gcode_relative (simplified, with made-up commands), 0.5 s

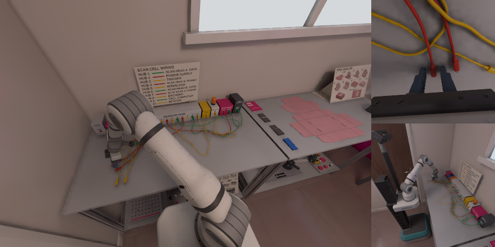R 480 452 16, -11 33 -94, -95 -32 -1, 27. Base. Camera 3 132 727, 70 -16 -70, -22 -97 0

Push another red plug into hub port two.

G91 G1 X0.0 Y0.0 Z0.0 A0.0 B0.0 C0.0 S0.0
